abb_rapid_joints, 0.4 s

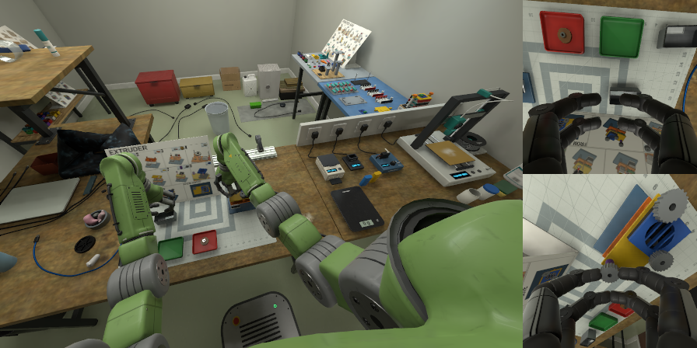R joints -17 23 44 34 144 130 -62, 575 -5 105, -10 15 -98, -83 -56 0, 18, tips 18 -17 130, 18 17 130, -18 6 131, -18 -5 131. L joints 8 2 60 52 120 150 20, 543 251 143, 0 -4 -100, 2 100 -4, 22, tips 18 19 131, 18 -19 131, -18 -19 131, -18 19 131. Torso joints 837. Base. Camera 107 -21 779, 60 -19 -78, -29 -96 0
T_ROB_R: MoveAbsJ [-16.5,22.6,43.7,34.1,143.7,129.6,-62.2], vmax, fine, tool0;
T_ROB_R: g_MoveTo 18.0;
T_ROB_R: Set_thumb [17.7,-16.5,130.1];
T_ROB_R: Set_index [18.4,17.5,130.1];
T_ROB_R: Set_middle [-18.4,5.6,131.2];
T_ROB_R: Set_ring [-18.4,-5.5,131.1];
T_ROB_L: MoveAbsJ [7.7,1.7,59.9,52.1,120.0,150.5,19.9], vmax, fine, tool0;
T_ROB_L: g_MoveTo 22.2;
T_ROB_L: Set_thumb [18.5,19.3,131.0];
T_ROB_L: Set_index [18.4,-18.9,130.5];
T_ROB_L: Set_middle [-18.4,-18.8,130.6];
T_ROB_L: Set_ring [-18.4,18.6,130.6];
Set_torso [837.3];
Set_base [0.0,0.0,0.0];

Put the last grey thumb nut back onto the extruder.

T_ROB_R: MoveAbsJ [-17.0,17.8,38.0,51.2,145.6,123.6,-1.7], vmax, fine, tool0;
T_ROB_R: g_MoveTo 3.2;
T_ROB_R: Set_thumb [18.0,-8.6,126.0];
T_ROB_R: Set_index [19.4,6.2,125.5];
T_ROB_R: Set_middle [-18.4,-6.2,124.4];
T_ROB_R: Set_ring [-18.4,6.3,124.3];
T_ROB_L: MoveAbsJ [7.7,1.6,59.9,52.2,120.0,150.5,19.9], vmax, fine, tool0;
T_ROB_L: g_MoveTo 22.1;
T_ROB_L: Set_index [18.4,-18.8,130.5];
T_ROB_L: Set_middle [-18.4,-18.9,130.5];
T_ROB_L: Set_ring [-18.4,18.7,130.6];
Set_base [0.1,0.1,0.0];
